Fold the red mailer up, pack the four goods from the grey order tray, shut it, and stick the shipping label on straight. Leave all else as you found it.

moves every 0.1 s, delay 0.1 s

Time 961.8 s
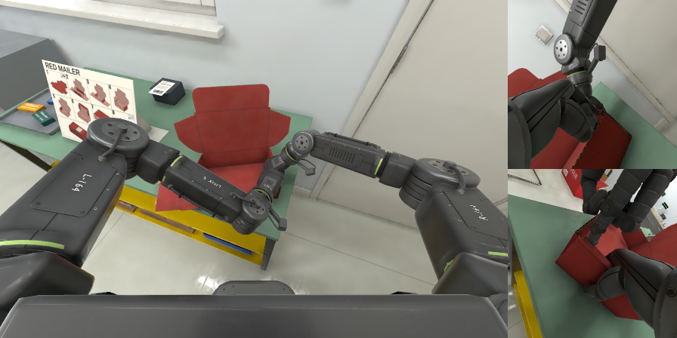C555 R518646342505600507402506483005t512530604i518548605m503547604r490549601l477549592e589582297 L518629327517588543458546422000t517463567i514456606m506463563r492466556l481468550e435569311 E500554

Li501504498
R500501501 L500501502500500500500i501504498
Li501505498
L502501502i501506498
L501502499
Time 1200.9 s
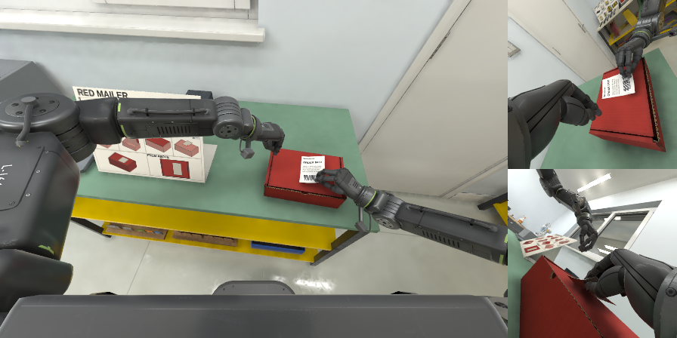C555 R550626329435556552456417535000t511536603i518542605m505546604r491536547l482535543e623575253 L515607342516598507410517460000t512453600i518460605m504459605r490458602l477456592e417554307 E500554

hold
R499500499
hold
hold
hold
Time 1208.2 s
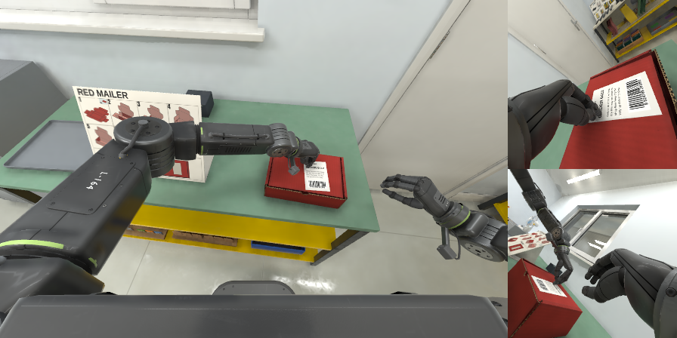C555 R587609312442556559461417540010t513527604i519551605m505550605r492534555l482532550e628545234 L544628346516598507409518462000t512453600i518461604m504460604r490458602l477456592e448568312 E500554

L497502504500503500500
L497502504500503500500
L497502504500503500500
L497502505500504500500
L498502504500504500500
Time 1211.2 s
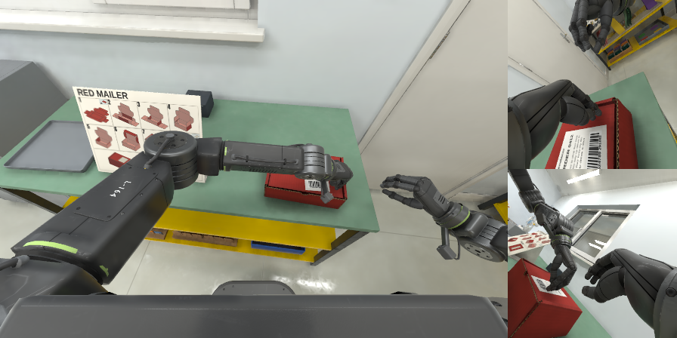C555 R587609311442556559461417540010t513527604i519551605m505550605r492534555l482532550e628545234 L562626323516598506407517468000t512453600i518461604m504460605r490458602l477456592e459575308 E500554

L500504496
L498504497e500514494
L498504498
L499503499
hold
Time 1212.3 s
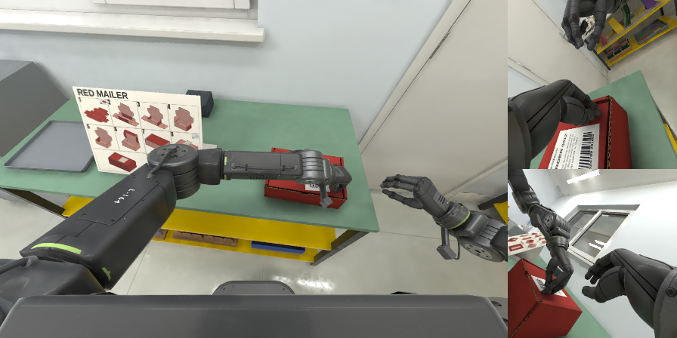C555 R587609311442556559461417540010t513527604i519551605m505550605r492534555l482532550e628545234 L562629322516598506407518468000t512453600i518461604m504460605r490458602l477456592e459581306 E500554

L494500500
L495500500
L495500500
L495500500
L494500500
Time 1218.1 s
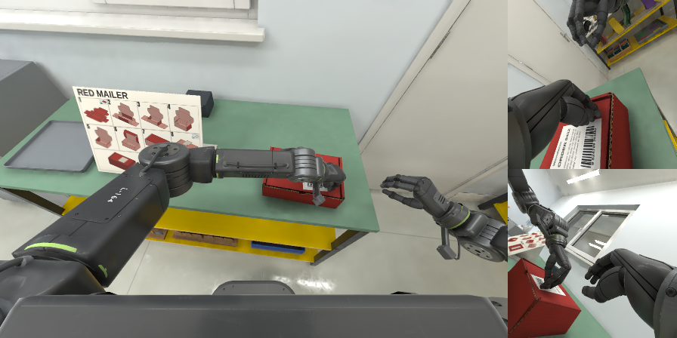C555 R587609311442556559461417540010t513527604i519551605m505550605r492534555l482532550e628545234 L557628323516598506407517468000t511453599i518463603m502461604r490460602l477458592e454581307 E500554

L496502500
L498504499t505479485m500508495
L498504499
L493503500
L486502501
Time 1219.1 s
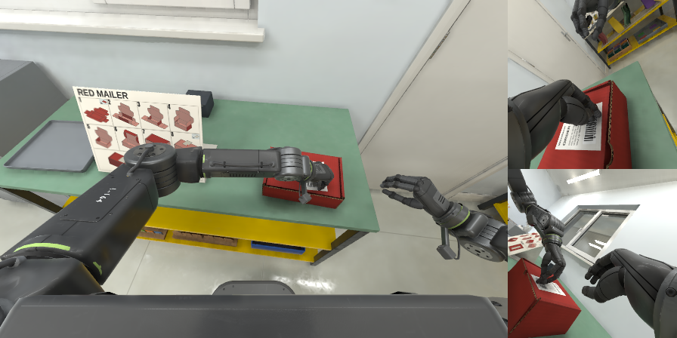C555 R587609312442556559461417540010t513527604i519551605m505550605r492534555l482532550e628545234 L550629324517598506407518468000t511450598i517463603m502462603r490458602l477456592e447581307 E500554

L480500501
L479500501
L480500501
L486500501
hold
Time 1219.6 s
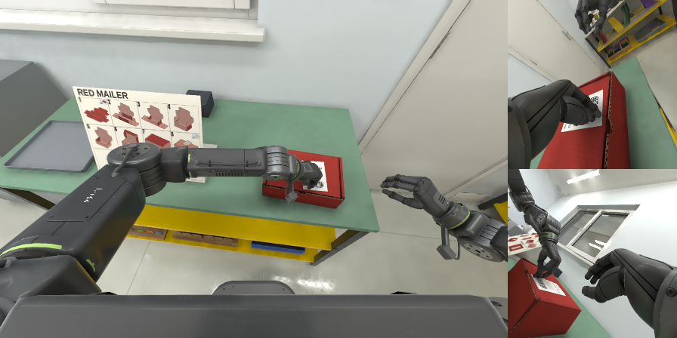C555 R587609312442556559461417540010t513527604i519551605m505550605r492534555l482532550e628545234 L542629325517598506407518468000t511450598i517463603m502462603r490458602l477456592e439581307 E500554

hold
Lm502506497
hold
hold
L499500506
L500500513
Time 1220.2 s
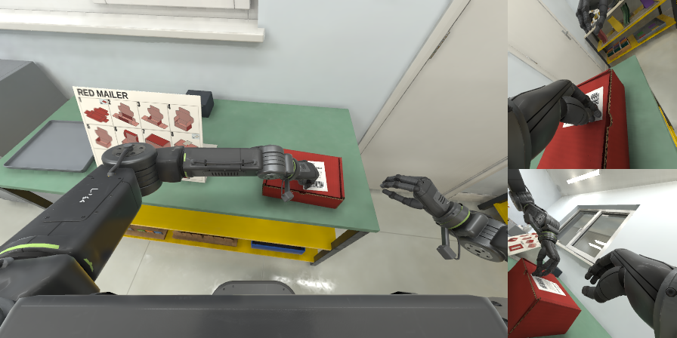C555 R587609312442556559461417540010t513527604i519551605m505550605r492534555l482532550e628545234 L540629326516598506407517468000t511450598i517463603m503462603r490458602l477456592e437581307 E500554

L500501518
L502501519
L508501512
L515501505
L521501500
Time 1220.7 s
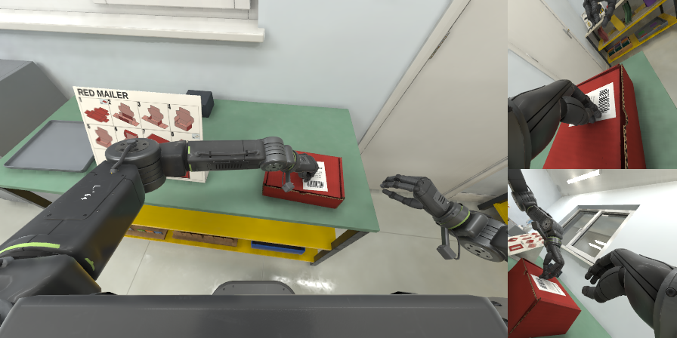C555 R587609312442556559461417540010t513527604i519551605m505550605r492534555l482532550e628545234 L542629332516598506407517468000t511450598i517464603m503465601r490458602l477456592e440579308 E500554

L523502497
L523502496
L523502496
L524502496
L524502497
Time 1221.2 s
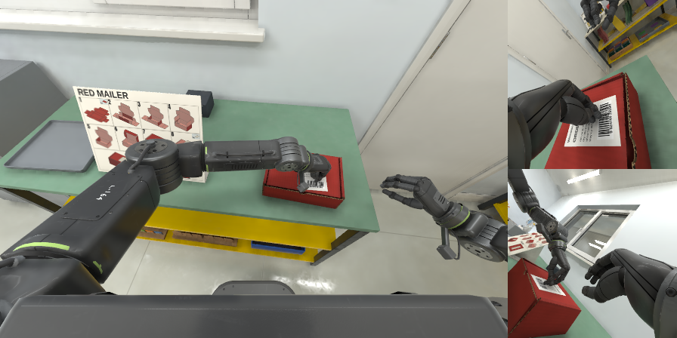C555 R587609312442556559461417540010t513527604i519551605m505550605r492534555l482532550e628545234 L551629332516599506407517468000t511450598i517466602m503465601r490458602l477456592e449579308 E500554

L518502505
L511501514
L505501521
L501500522e510493501
L493501517
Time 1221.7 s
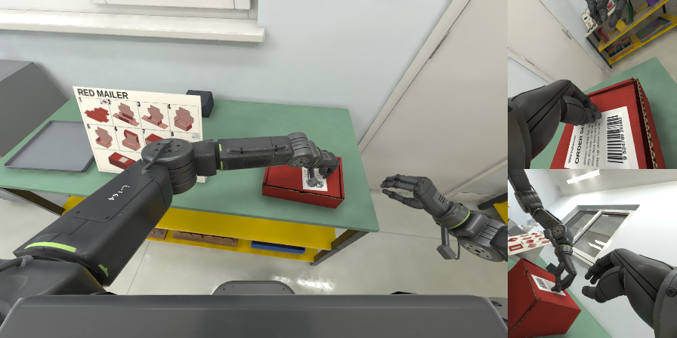C555 R587609312442556559461417540010t513527604i519551605m505550605r492534555l482532550e628546235 L557629336516599506407517468000t511450598i517465602m503465601r490458602l477456592e457579308 E500554

L485501511
L478501506
L475501503
L474501502
L475502502t506482487
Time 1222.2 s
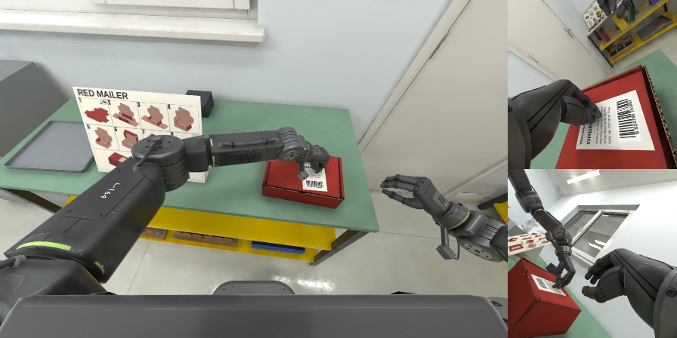C555 R587609312442556559461417540010t513527604i519551605m505550605r492534555l482532550e628546234 L551629340517598506407518468000t511449597i517464603m503465601r490458602l477456592e453577308 E500554

L475502502
L477502503
L483502509
L491501515
L496501519
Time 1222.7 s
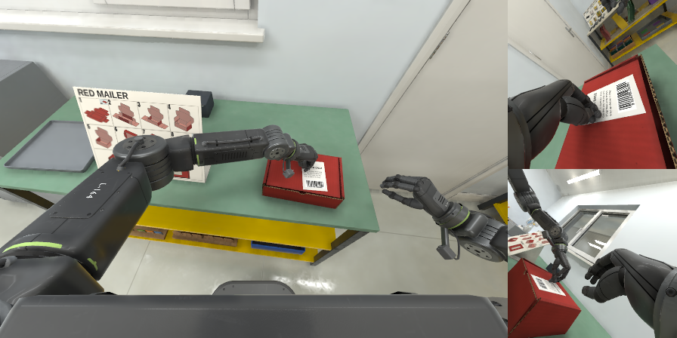C555 R587609312442556559461417540010t513527604i519551605m505550605r492534555l482532550e628546235 L542629343517598506407518468000t511449597i517464603m503465601r490458602l477456592e444577309 E500554

L501501520
L508500513
L515500505e521497501
L521500499
L523500497
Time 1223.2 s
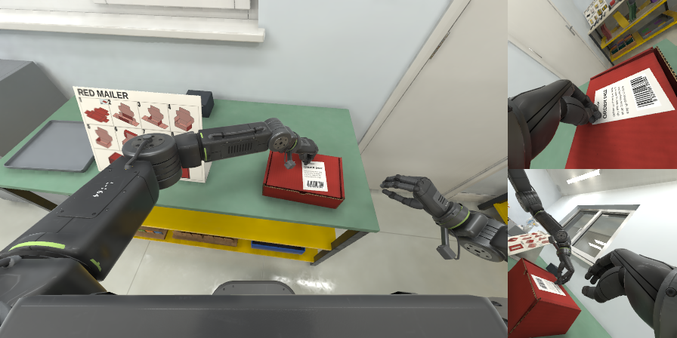C555 R587609312442556559461417540010t513527604i519551605m505550605r492534555l482532550e628546234 L545629349516598506407517468000t511449597i517465602m503465601r490458602l477456592e449576309 E500554

L524500496
L523500496
L523500495
L521500496
L515500497
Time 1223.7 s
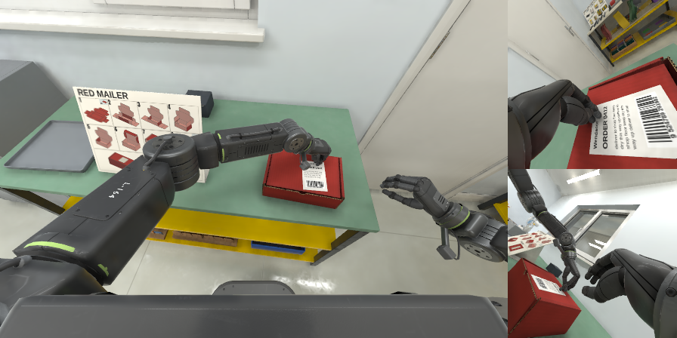C555 R587609311442556559461417540010t513527604i519551605m505550605r492534555l482532550e628546234 L555629348516599506407517468000t511449597i517465603m503465601r490458602l477456592e459576308 E500554

L508500498
hold
hold
hold
L499494498
L497488497
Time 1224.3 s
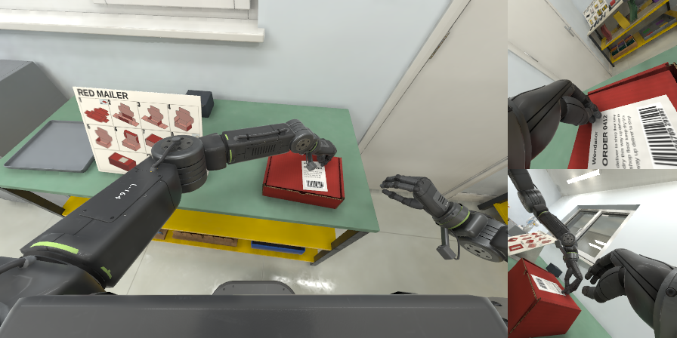C555 R587609311442556559461417540010t513527604i519551605m505550605r492534555l482532550e628545234 L558629347516598506407517468000t511449597i517465602m503465601r490458602l477456592e463576307 E500554

L496483496
L494482496
L492482495
L493483495
L494488496
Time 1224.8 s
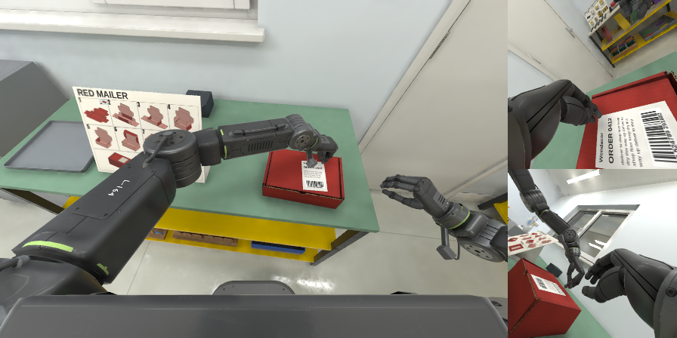C555 R587609311442556559461417540010t513527604i519551605m505550605r492534555l482532550e628545234 L557623346516598506407518468000t511449597i517464603m503465601r490458602l477456592e459573309 E500554

hold
hold
L499498499
hold
L499499499
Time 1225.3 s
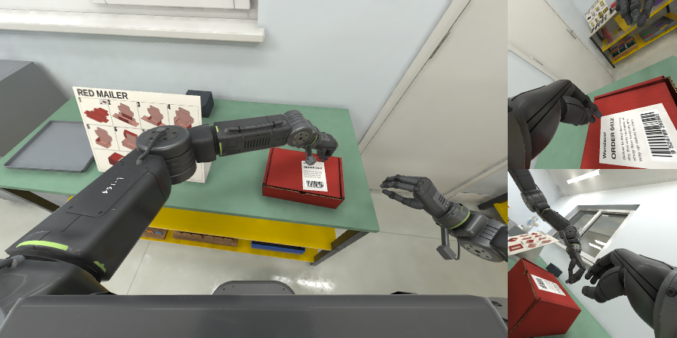C555 R587609311442556559461417540010t513527604i519551605m505550605r492534555l482532550e628545234 L556620345516598506407517468000t511449597i517464603m503465601r490458602l477456592e457572309 E500554

R500499499t500494500i501507500m500507500 L495498498t505488492i499509495m500499500r499495501l499496501e498496502
R501498498500501500500t500488500i501512500m500512500 L489497497t502515507i501485505m499482506r498483504l497482502
R502497498t500484500i500517500m500517500 L478493495500499500500t501548509i501458504m499457506r498462502l498465498
R504496498t500482500i500518500m500518500 L468490492t501558506i503452500m499447504r499463500l500465495
R505496498t500481500i500518500m500518500 L460488490499498501500t500552506i500459499m498455503r502473498l503474492
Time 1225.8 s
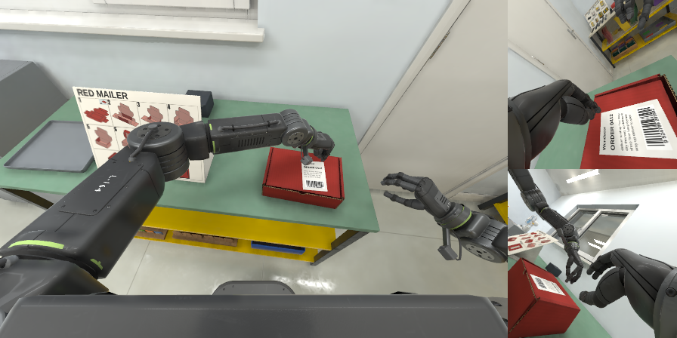C555 R587609311442556560462417541036t512515604i520564605m505564605r492534555l482532550e628545234 L551619345516598506407518468011t511466605i519442609m502443607r488433606l473431593e454571310 E500554

R506496498501501500500t500481500i500518500m500518500 L458487489t501530496i499478496m502482498r502486497
R506496497t500483499i500516499m500517500 L458486489499498501500m502493498r501491498l502494497
R506496497500501500500e500499495 L458486489l500496498e459490498
R506496497500501500500 L458486489500499501500r500497499
R506496498 L457487489499499501500m500499500
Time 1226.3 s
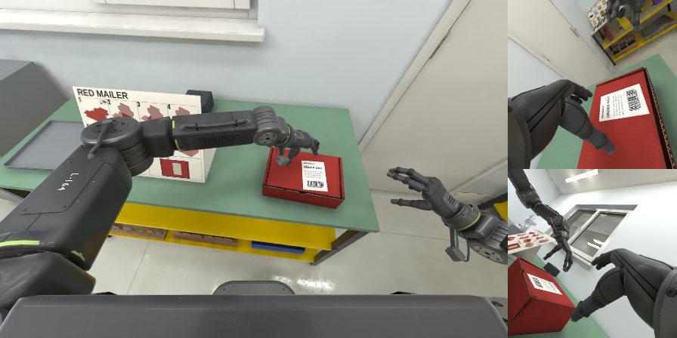C555 R591607311443556561462417541080t512491604i520588604m505589605r492534555l482532550e628544233 L534613341515599507408517465081t512510603i518413605m504411605r489410603l477413586e436568310 E500554

R506496498500501500500 L457487489499498501500
R506496498 L458486489
R506496498500502499500 L459484489499498501500
R506496498 L459484489
R506496498 L459485489499499501500e464487485
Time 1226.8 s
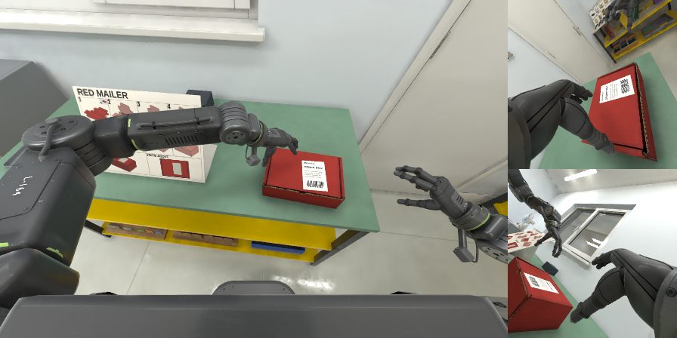C555 R594606310444556561463417542080t512490603i520589604m505589605r492534555l482532550e628542231 L517607336514599507409516463081t512511603i518413605m504410605r489410602l476412586e418564307 E500554

R506496498500501500500 L459485489499499501500
R506496498 L459485489499498501500
R507497497500501500500 L459485489
R506497497 L462486490
R504498498500501500500 L468488492500499501500
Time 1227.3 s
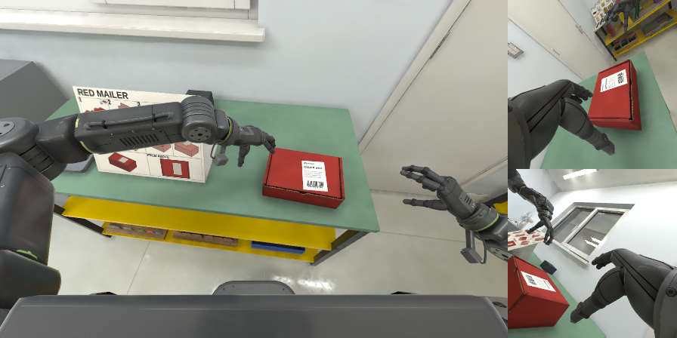C555 R597605310445556562463417542080t512490603i520589604m505589605r492534555l482532550e628541231 L500601332513599506409515461081t512511603i518413605m504410605r489410602l476412586e403560299 E500554

R502498499 L477492494
R501499499
L495498498
hold
hold
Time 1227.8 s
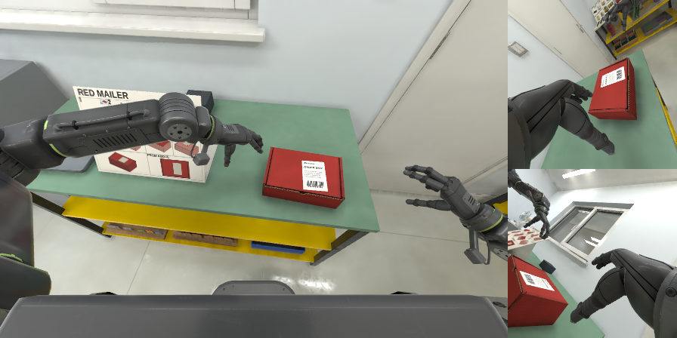C555 R598604309446556562464417542080t512490603i520589604m505589605r492534555l482532550e628541230 L493599331512599506409514460081t512511603i518413605m504410605r489410602l476412586e396558294 E500554

hold
hold
hold
hold
hold
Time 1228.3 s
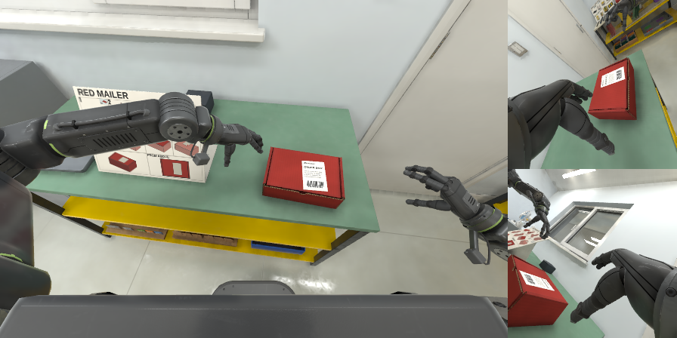C555 R598604309446556563463417542080t512490603i520589604m505589605r492534555l482532550e628541230 L493599331512599506409514460081t512511603i518413605m504410605r489410602l476412586e396558294 E500554

hold
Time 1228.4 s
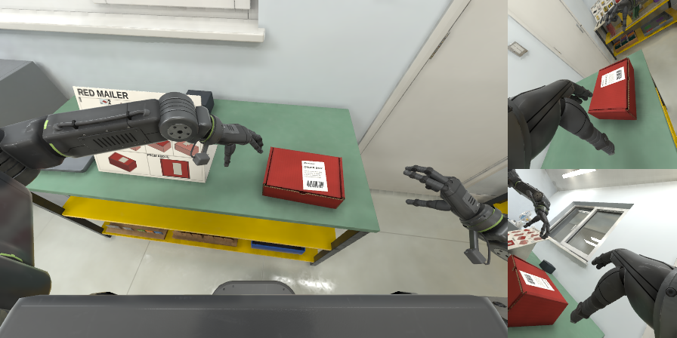C555 R598604309446556563463417542080t512490603i520589604m505589605r492534555l482532550e628541230 L493599331512599506409514460081t512511603i518413605m504410605r489410602l476412586e396558294 E500554

hold
hold
hold
hold
hold
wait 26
done
